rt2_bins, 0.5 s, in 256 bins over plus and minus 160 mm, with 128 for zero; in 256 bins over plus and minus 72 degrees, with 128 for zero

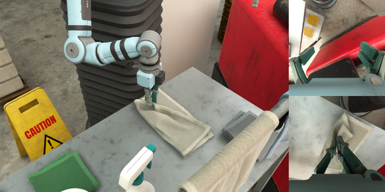R 318 -321 80, 1 2 -100, 5 100 2, 3. L 552 212 263, 0 0 -100, 0 100 0, 120. Camera 569 -896 714, -31 65 -70, 91 42 -1

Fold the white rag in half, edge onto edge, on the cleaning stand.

0 132 135 155 134 126 114 245 128 128 128 128 128 128 0
